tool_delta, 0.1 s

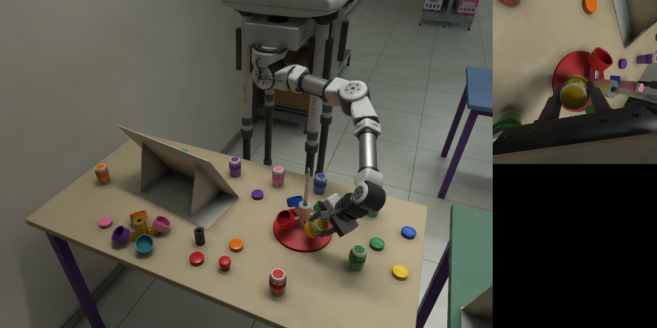R 207 822 793, -45 82 34, -51 -55 65, 47. Base. Camera 926, -1 59 81, 100 2 0

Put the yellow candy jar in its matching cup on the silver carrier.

R499500501500500500515 B500500500
